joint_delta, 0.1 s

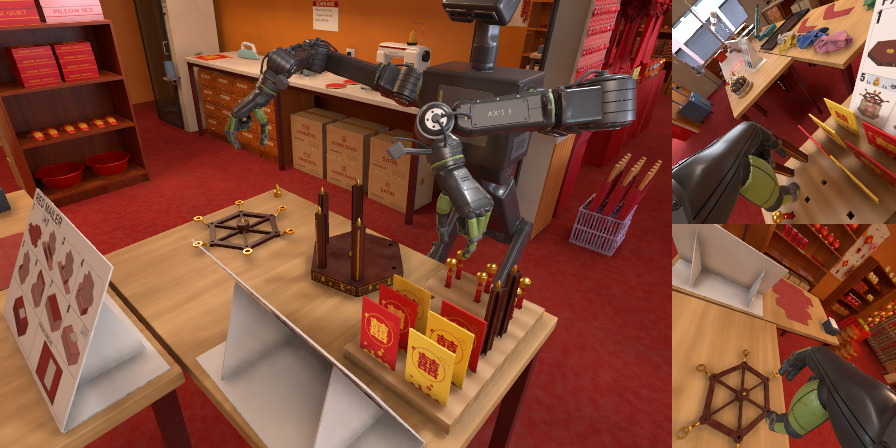R joints 126 66 -117 101 71 -76 66, 523 -400 244, 1 1 -100, 86 -51 0, 52, tips 15 13 124, 24 81 126, 6 80 125, -10 40 66, -21 39 59. L joints 112 31 -111 87 79 -104 125, 547 244 207, 1 0 -100, -25 -97 0, 24, tips 15 -19 124, 15 -74 126, 6 -43 74, -10 -40 66, -21 -39 60. Torso joints 409. Base. Camera 1169 531 626, -63 -59 -50, -68 73 0

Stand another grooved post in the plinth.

R500500500500500500499500t500500500m500500500r500500500l500500500 L502545483472498483501500t500500500i500500500m500500500r500500500l500500500 B500500500
